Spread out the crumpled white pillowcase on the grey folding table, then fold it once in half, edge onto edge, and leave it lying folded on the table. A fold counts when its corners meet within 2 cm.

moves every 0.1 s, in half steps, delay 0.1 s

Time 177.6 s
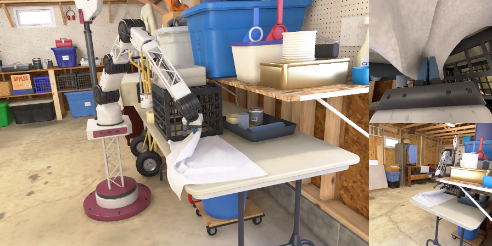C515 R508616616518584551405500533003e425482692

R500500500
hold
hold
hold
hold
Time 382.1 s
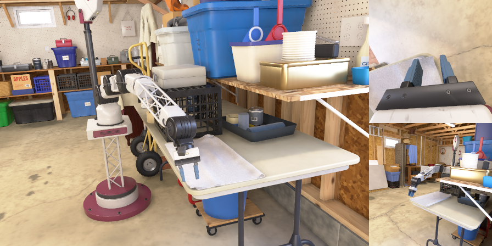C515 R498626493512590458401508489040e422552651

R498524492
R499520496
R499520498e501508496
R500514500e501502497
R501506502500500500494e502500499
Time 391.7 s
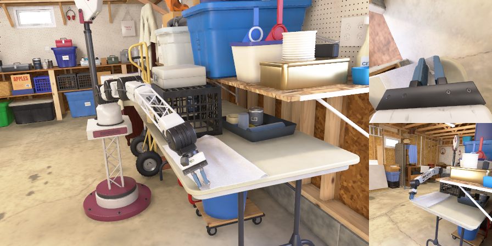C515 R509630492537585462407537493017e422559649

R500496500
R500486500
R500472500
R498464501
R495466506501500502509
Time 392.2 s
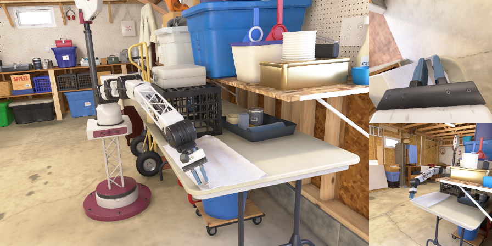C515 R509626492537585462407537493017e421557649

R491474511505504503500
R486482515508510504519
R481486519509512503500
R480488523509512503506
R482490522510512505500
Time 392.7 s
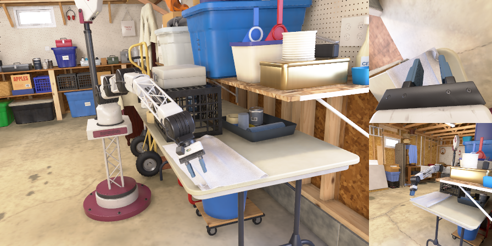C515 R505619497532588465406535503042e420545652

R485492519508510504500
R491494511
R497496503501502502500
hold
hold
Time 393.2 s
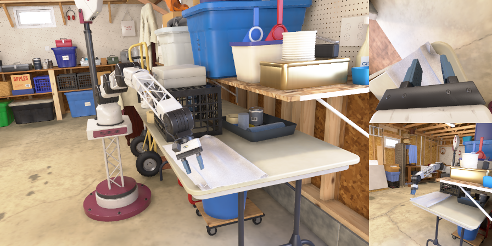C515 R503618500528590466406532508042e420540653

hold
hold
R500500500501506497497
R500502500502514493493
R502504499503518491500
R502504499503522491496
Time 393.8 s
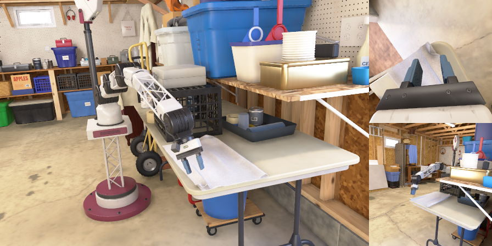C515 R503619500529589465408535515035e420540653

R502502499504522492500
R502502499502522493496
R502506499501522491500
R502506499503522491496
R500506500503522491500
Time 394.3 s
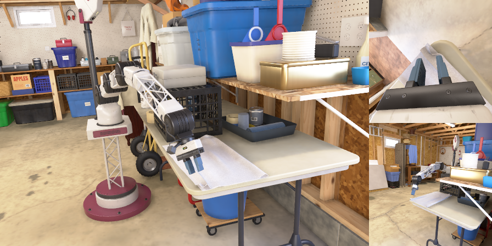C515 R504620499528588462416542534023e420539654

R500506500503524491496
R502504499503524491500
R502504499503522491496
R501502497501522491500
R499502498501522491496
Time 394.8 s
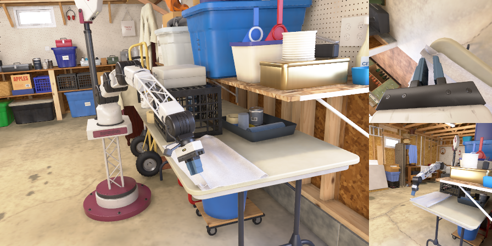C515 R504621499528587458429548552015e421538654

R502502499503522491500
R502502499503522491500
R500504500504522492500
R500504500502522493496
R502504499501522491500
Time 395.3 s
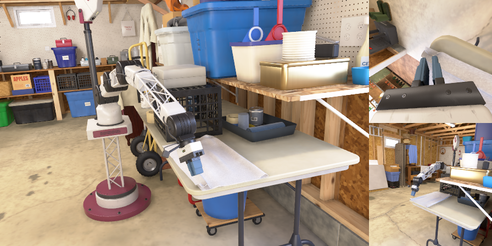C515 R504622499525586455446551567005e422537655

R502504499503522491495
R500504500504520492500
R501504502503516495500
R500502500
R500502500499502498500
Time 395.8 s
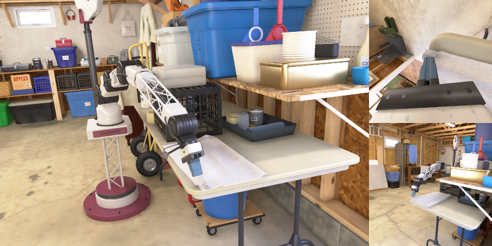C515 R505623499523585453462553576000e422537655

hold
hold
R494516495
R490530488
R491536486
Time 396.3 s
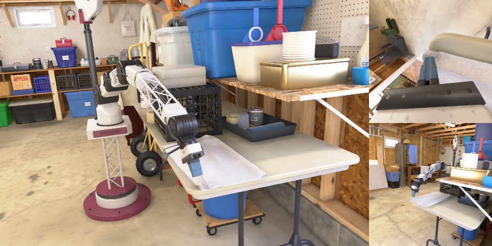C515 R504625498523585452463553576000e422540654

R498528486
R502524485
R503518482
R505508477
R505504475
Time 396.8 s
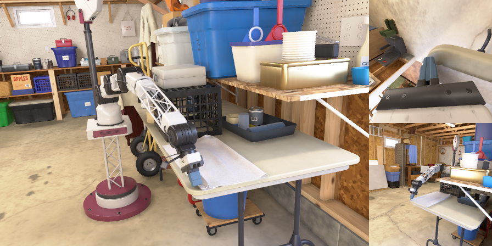C515 R504632494523585453463553576000e422550651

R504506480
R503510489
R503510495
hold
hold
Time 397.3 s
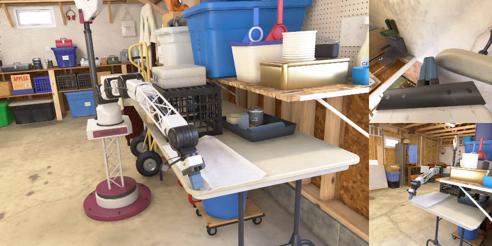C515 R505632490524585452463553576000e423556650

R500506500
R500492506
R499474517
R498460534
R496460547
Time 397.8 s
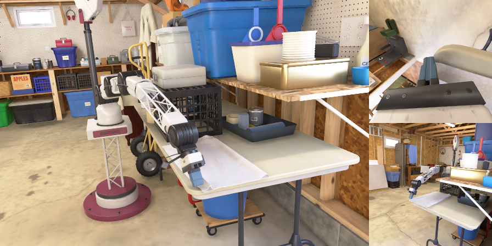C515 R504627494524585452463553576000e422546652

R495470552
R493480546
R496490528
hold
R501502502
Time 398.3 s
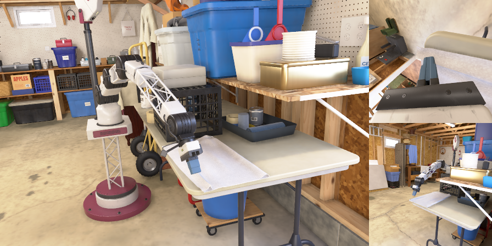C515 R503622503523585452463553576000e421530658

hold
hold
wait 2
R499498517506504500500
R497494539515506502500
R496488560523508501500
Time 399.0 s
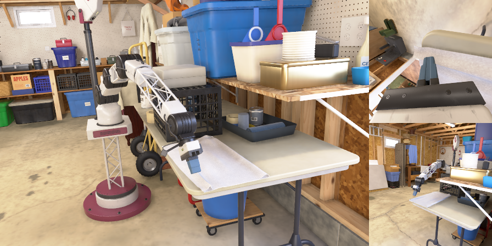C515 R503622507522587456464549579000e422527659

R494490575527512500500
R494488581530514501500
R493488584532512502500
R491490585532512501500
R493490584532512501500
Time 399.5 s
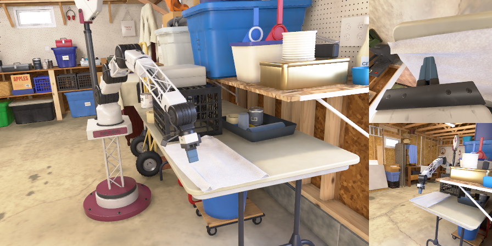C515 R502619529518596478474526593000e421513666

R493496586532512502500
R493498586532514502500
R495500583532514502500
R495504583533512504500
R497506583533512504500
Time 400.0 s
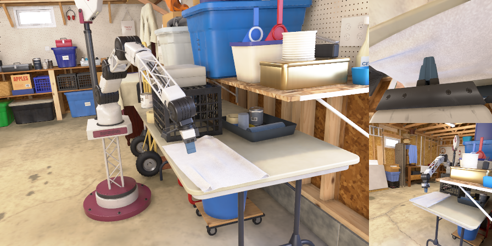C515 R500618552515599504486498599000e420504672

R497508583533514504500
R494510581531514505500
R494510581531512505500
R497514583533512504500e502480508
R497514583533514504500e504482507
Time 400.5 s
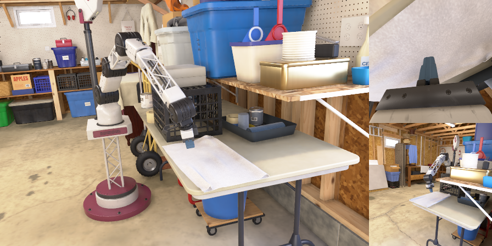C515 R500621574514594530499470595000e421498676

R494514581531514505500
R496510581531514505500
R496510581531512505500
R497510578530512503500
R499508563524510503500
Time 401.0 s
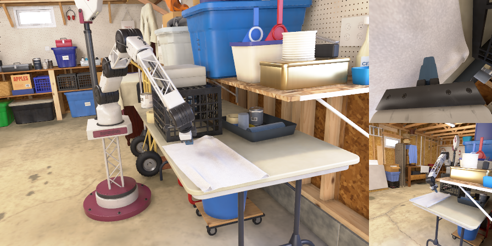C515 R499624594515585551511447584000e421495678

R499506544518508503500
R499504523511504501500
hold
hold
hold
R501516502
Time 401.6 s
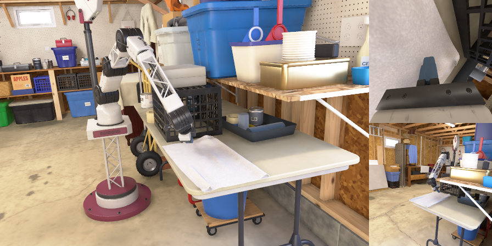C515 R498625602517579559515439577000e422494679

R501532504
R501538504
R503530501
R501520502
hold
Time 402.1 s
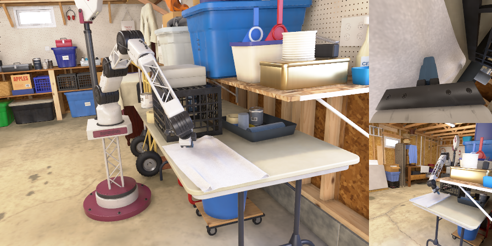C515 R499632602517579559515438577000e423498678

R498508513
R498508526
R498508532
R497508530
R498508520
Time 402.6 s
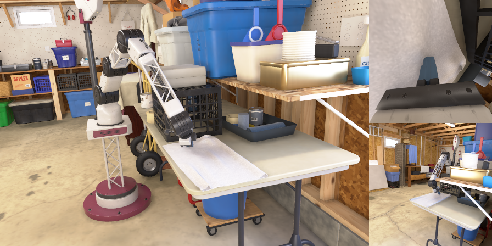C515 R498631607517579559515439577000e423495680

R499506509
R496488501
R492468496
R482454491496502499500
R474456489492504500500
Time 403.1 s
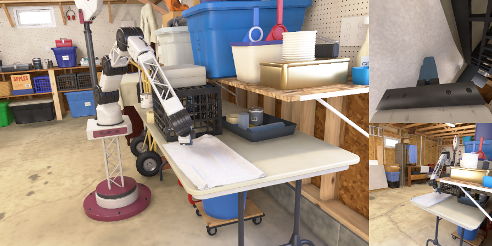C515 R497627608517579559515439578000e421491682

R465468488484510503500
R457480490476514503500
R453486490472514505500
R450488488472514505500
R448488489472516505500
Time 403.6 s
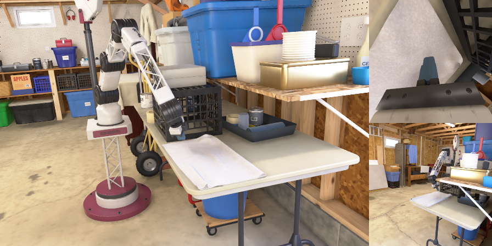C515 R486620605520589541525455586000e412477690

R448488489471516503500
R449490491471514503500
R450494495472514505500
R454498500473514502500
R455502504474514496500
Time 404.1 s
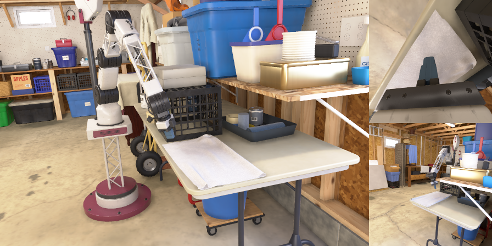C515 R473618603521597514539479590000e403466699

R458504507477514488500
R461506510479512481500
R462510514481512479500
R466510517480512477500
R466514519483512478500
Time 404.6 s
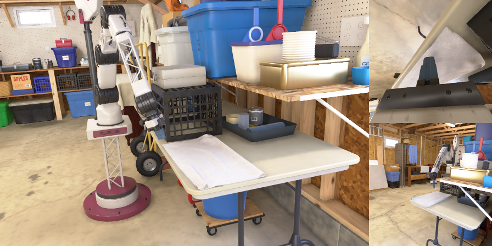C515 R462620605535593491548490587000e394459705

R468514518483510480500
R472514517484510482500
R474512517486510481500e476506522
R476512516486508483500e476512524
R476518518487508485500e475522529
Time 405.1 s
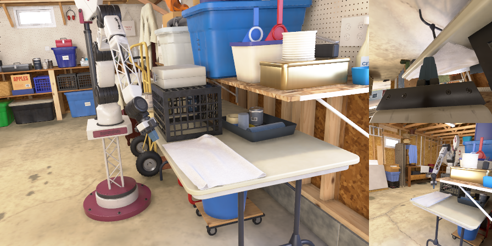C515 R454624610550583474555494584000e387460711

R479524521488506487500
R483532526493504492500
R486538529
R489540526
R493536523
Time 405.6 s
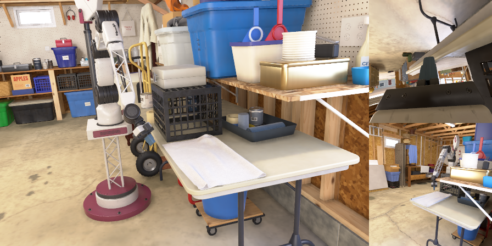C515 R449632617554577466557495582000e384467716

R497522516
hold
hold
R501496497501494504500
R503492495503488510510
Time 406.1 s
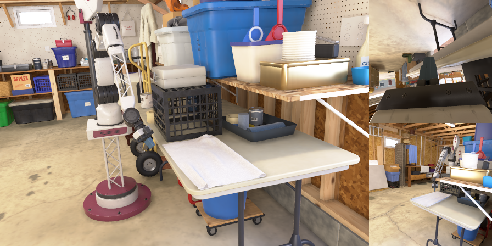C515 R448635619554577467557495582000e384468716

R505486490504482513507
R507484487505476517509
R505482488506474519500
R505482488508474520500
R505482488508474520503
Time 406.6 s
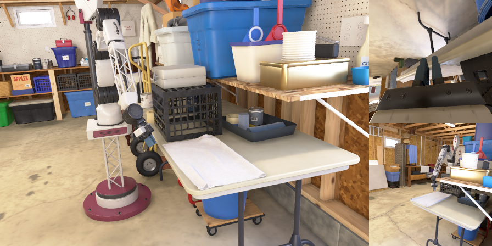C515 R450631616548586480540499592006e388461708

R505482488506474519507
R507482487506474519500
R507484487508474520503
R507486489508474520500
R508486491506474519500
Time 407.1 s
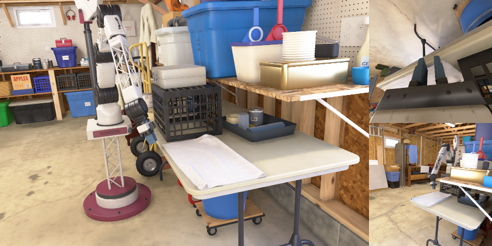C515 R451627613534594497517497598018e392459704

R506490494504472511500
R507492496501470504504
R508494498502468499500
R508494500501468497500
R506498500501468496500
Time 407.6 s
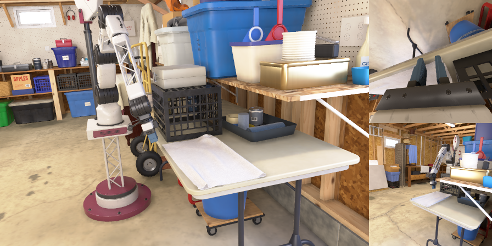C515 R453624612527596507489495599022e393460702

R506498500500468494504
R506496498501468496500
R506496498501468496500
R506498500501466496500
R508496500501466496504
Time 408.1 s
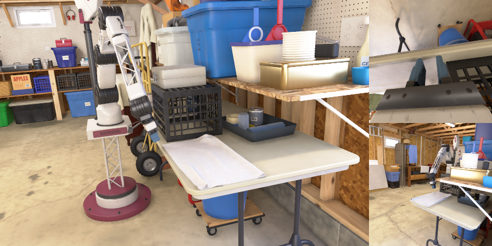C515 R455623612527595516460496591026e394463700

R508496500500468494500
R507498502500468494500
R507500502501468496500
R508498500501468496504
R508498500501468496500
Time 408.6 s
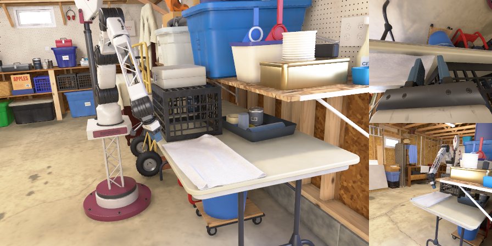C515 R457623612526593525434498575034e396465698

R507498502501468496500
R507498502501468496500
R508498500501468496504
R508498500501468496500
R507500502501466496500
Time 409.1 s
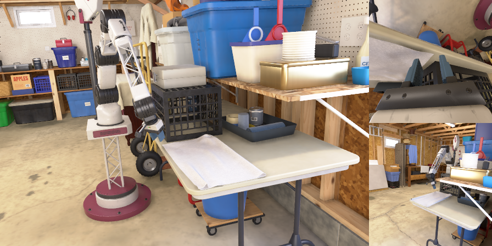C515 R459622612521592532414501551038e398467696

R507500502501468496500
R506500500499468496503
R506498500499468496500
R506498500501470496500
R504498499501476496500
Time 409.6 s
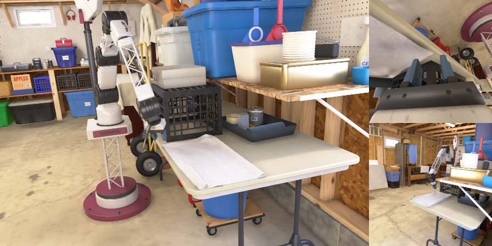C515 R461622612514592537403505523041e401470695

R504500499501482497500
R502500499499490498500
hold
R501500502500500500500
hold
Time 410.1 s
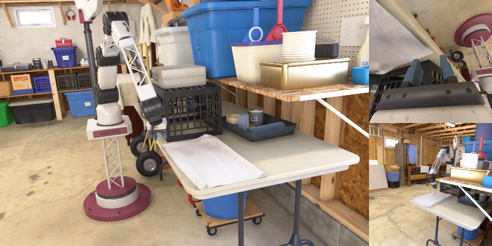C515 R461622612511591539401507512041e401470695

R501502502500500500496
R506514513499500498500
R514528525499502496493
R515534529499502496500e514500498
R514532525499500496500
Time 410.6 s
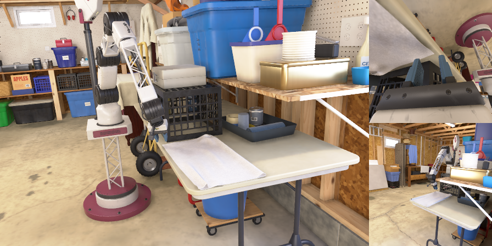C515 R463626616513591538401509513034e403471695

R507532515
R502526506
R500516500
hold
R500508500499500498491
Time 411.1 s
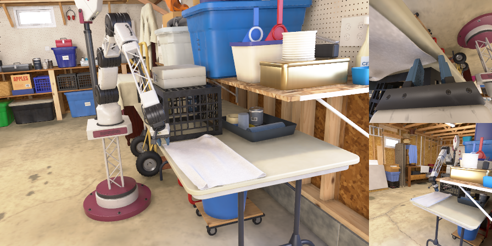C515 R465631618514591538401510512034e405472693

hold
R502508499
hold
hold
hold
R504506501499500498491
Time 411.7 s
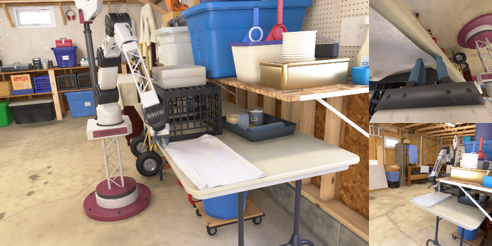C515 R465631618514592538401510512026e405472693

R506508500
R511506501501500497491
R513506500
R513506500499500498495
R513506500
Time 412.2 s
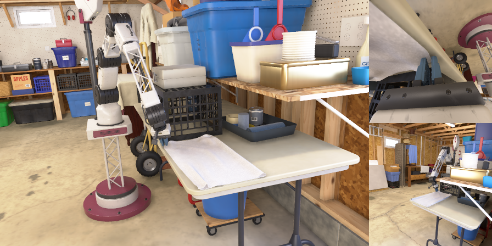C515 R466631618514591538401510513005e406473693

R510508499
R508506500
R507506502
hold
hold
